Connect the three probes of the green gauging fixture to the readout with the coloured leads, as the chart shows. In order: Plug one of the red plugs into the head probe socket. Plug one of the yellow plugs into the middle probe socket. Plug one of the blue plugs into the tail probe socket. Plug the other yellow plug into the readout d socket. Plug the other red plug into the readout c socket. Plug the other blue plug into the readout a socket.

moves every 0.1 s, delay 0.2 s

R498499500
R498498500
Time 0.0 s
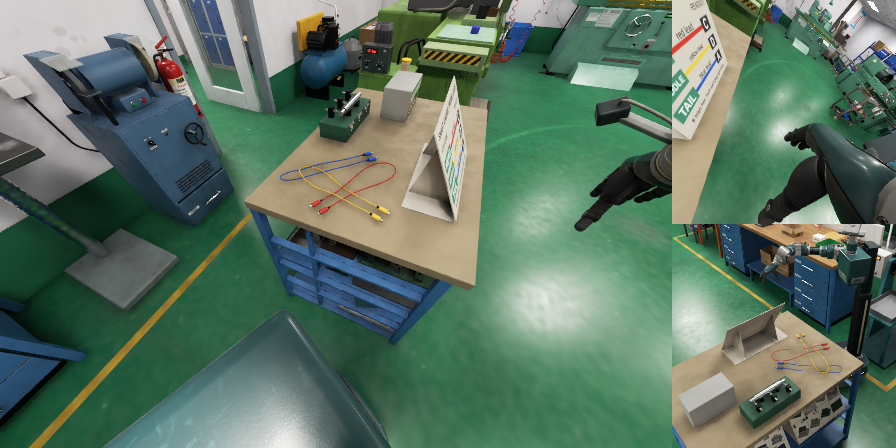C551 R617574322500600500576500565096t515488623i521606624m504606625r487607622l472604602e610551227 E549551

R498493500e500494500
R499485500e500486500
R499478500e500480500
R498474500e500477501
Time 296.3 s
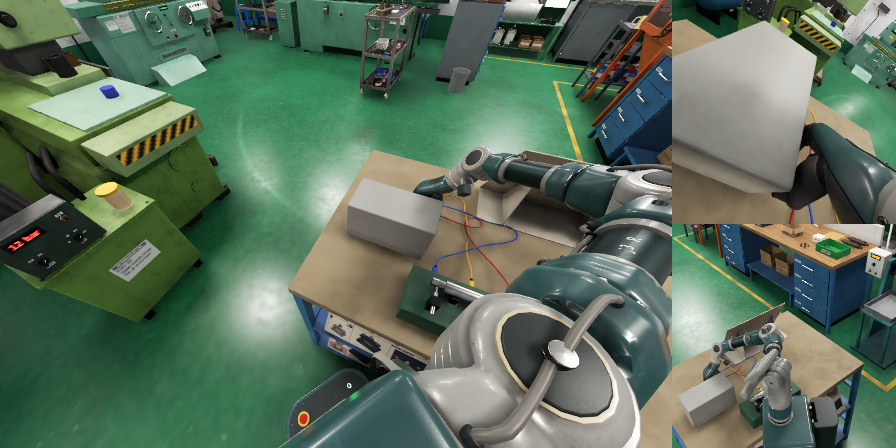C552 R572640374503599485414510550032t515523624i523570625m506569625r490540561l479539556e607554299 E470552

R500494502
R501489505499500500500r500500502l501500502
R502484509499500501500l501500501
R502483512499500502500
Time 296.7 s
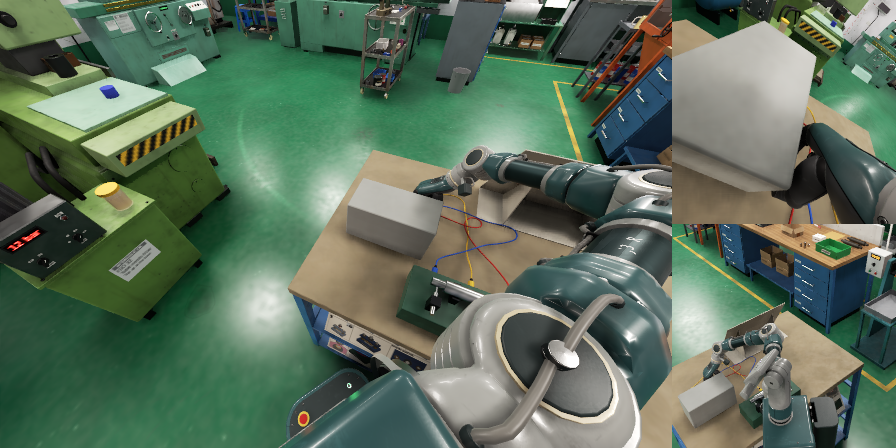C552 R572639375503599485414510550032t515524624i523570625m506570625r490540565l478539558e607554299 E470552

R502484514499500502500
R501485515500499502500
R500486516500499503500
R499488517500499503500
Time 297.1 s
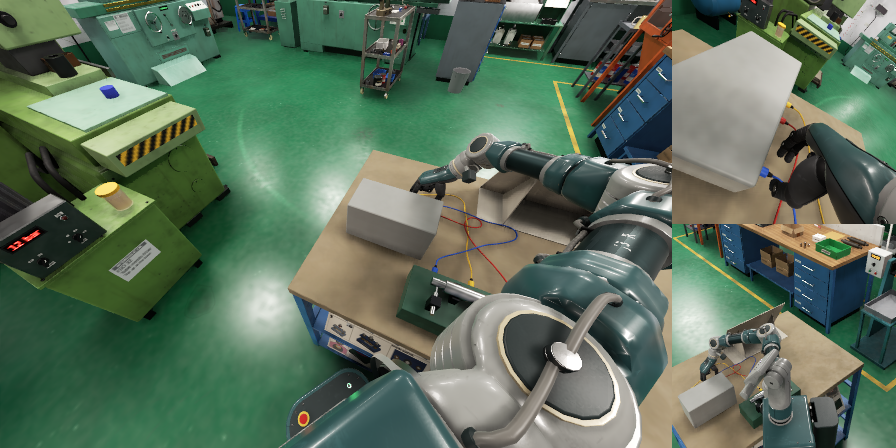C552 R574633380501599483414509550032t515524624i523570625m506570626r490540566l479539560e604554303 E470552

R498490518499499503500
R496492518499499502500
R494492518499499502500
R493493516499499503500
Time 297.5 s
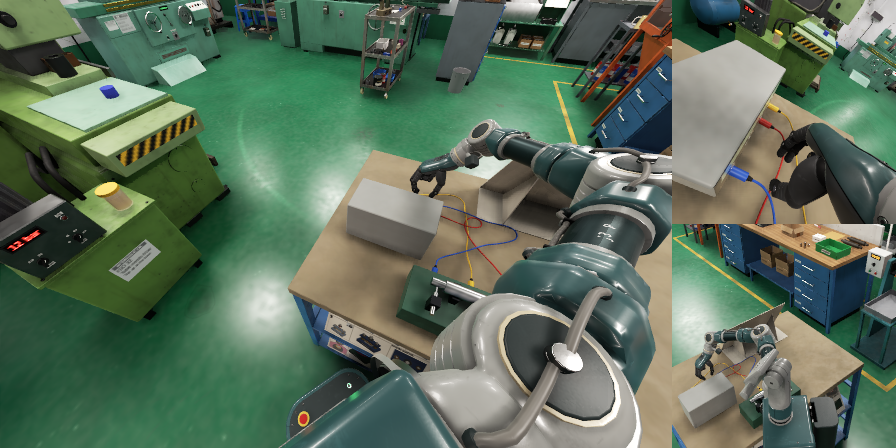C552 R573628387497598483413506549032t515524624i523570625m506570626r490540566l479539560e600555309 E470552

R493494512
R495497507499500501500
R497498502
hold
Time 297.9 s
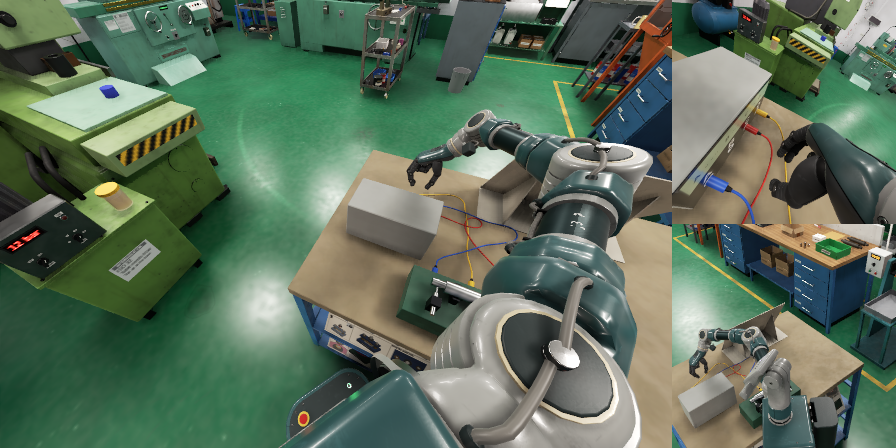C552 R571626395494598481412504547032t515524624i523570625m506570626r490540566l479539560e593556317 E470552

hold
hold
R500491497500501500500t500498500i501502500m500502499
R501481495500502501500t500492500i501508500m500507499
R502471492501503502500t500487500i500513500m500513500
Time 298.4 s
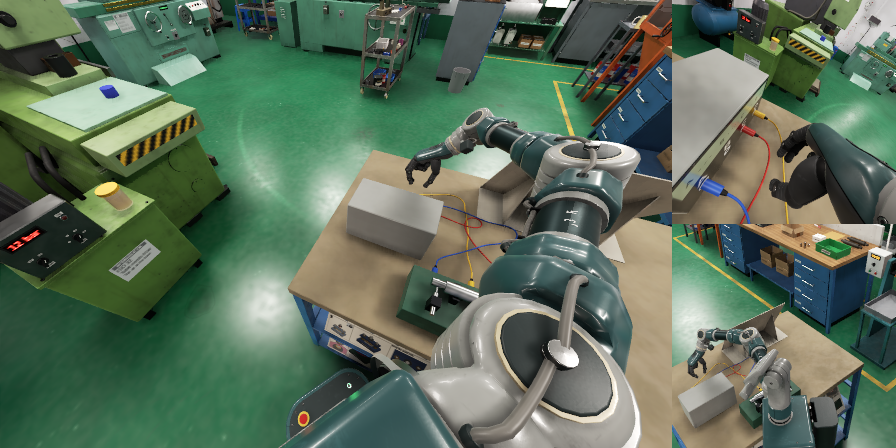C552 R570626395494598481412504548032t515524624i523570625m506570626r490540566l479539560e592556317 E470552

R504465490501503502500t500483500i500516500m500516500
R506463486501504502500t500482500i500517500m500517500
R509465482500505502500t500482500i500517500m500518500
R513471476500506501500t500482499i500517499m500518500
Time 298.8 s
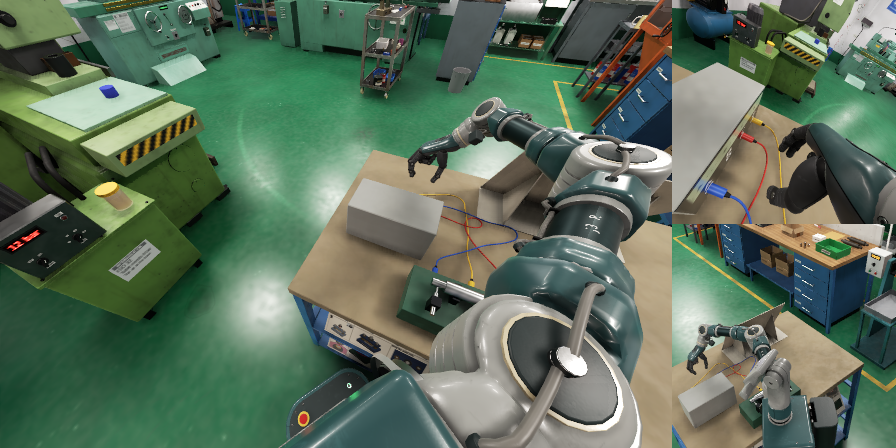C552 R571616393491598482414502551056t515512624i524583625m506583625r490540566l479539560e597554312 E470552

R516478471500506500500
R518484466500505500500
R519487464500504500500m500502500
R519490464500504500500e516509464
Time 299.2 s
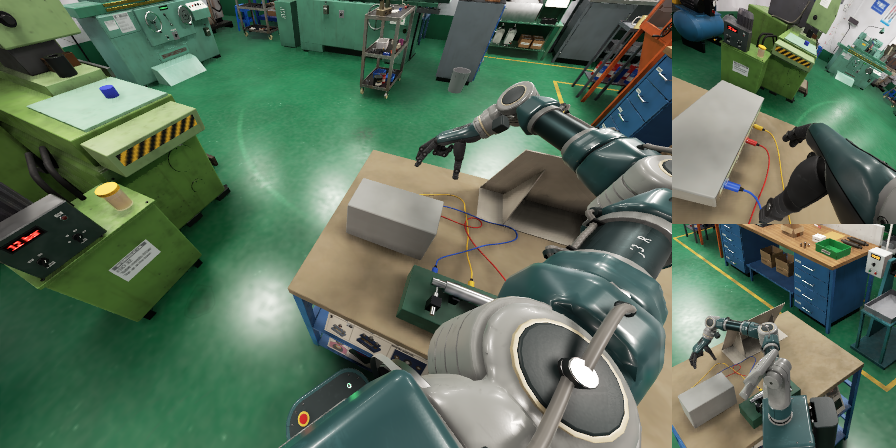C552 R576604385488598483418500557096t515490624i524605624m506604625r490540566l479539560e607553300 E470552

R519493464499503500500
R520495465499503501500
R520497466500503501500e510508468
R517498471500502500500
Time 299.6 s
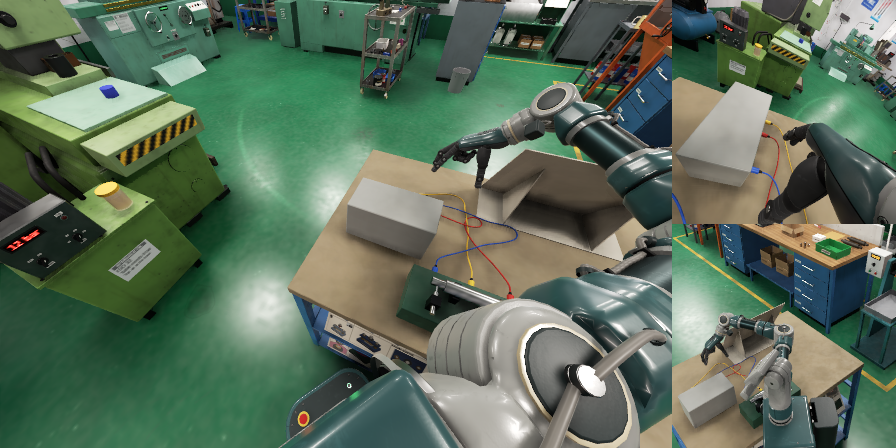C552 R584599371488598484422500562096t515488623i524606624m506606625r490540566l479539560e614555285 E470552

R512498478
R505498488
hold
hold
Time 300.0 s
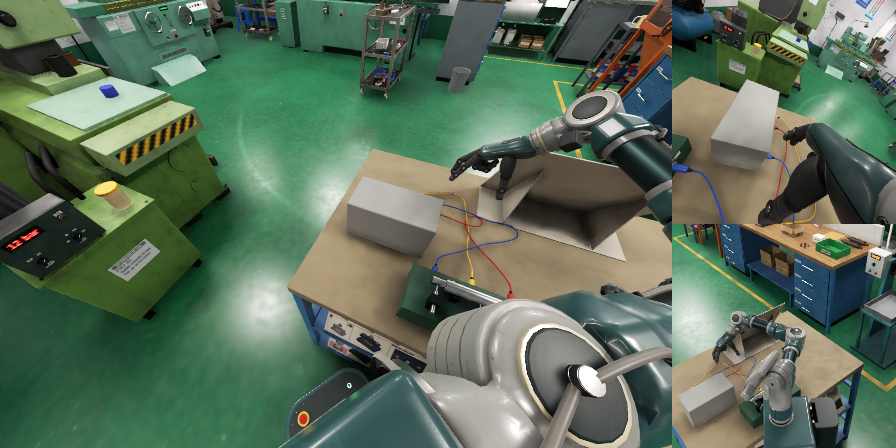C552 R591598360487598484423500564096t515488623i524606624m506606625r490540566l479539560e617557273 E470552

R499500500500501500500
hold
hold
hold
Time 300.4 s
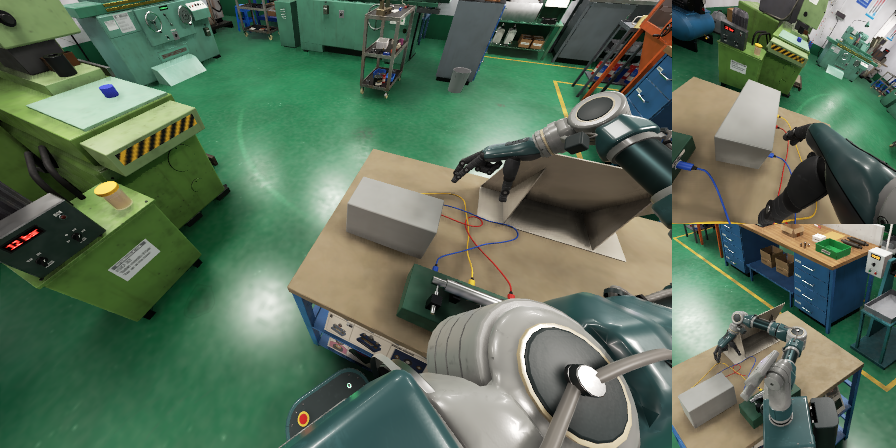C552 R592598359487598484424500564096t515488623i524606624m506606625r490540566l479539560e617557272 E470552

hold
hold
R498500499
hold
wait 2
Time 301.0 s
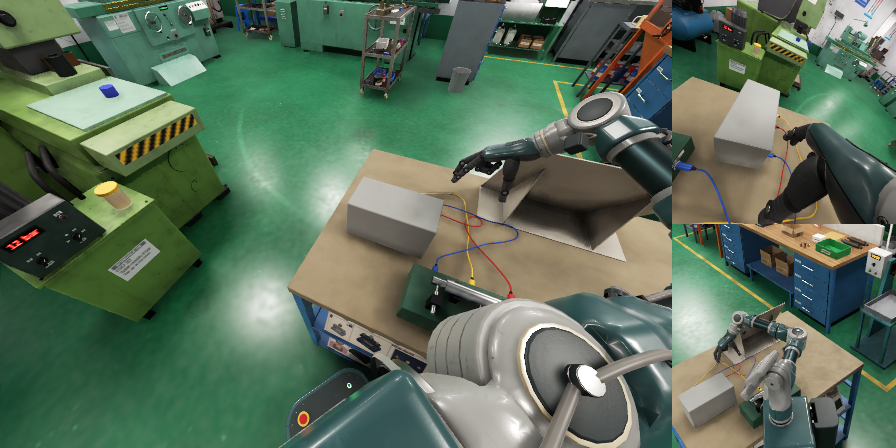C552 R592598359487598484424500565096t515488623i524606624m506606625r490540566l479539560e617557272 E470552

hold
hold
hold
hold
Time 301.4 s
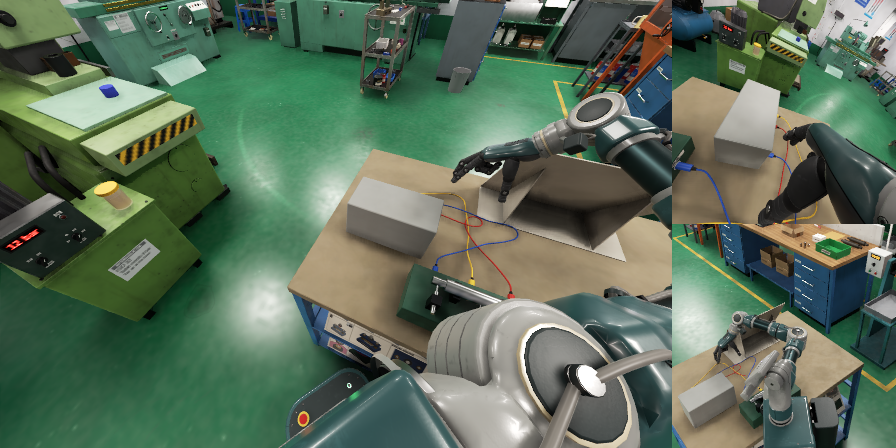C552 R592598359487598484424500565096t515488623i524606624m506606625r490540566l479539560e617557271 E470552

hold
hold
hold
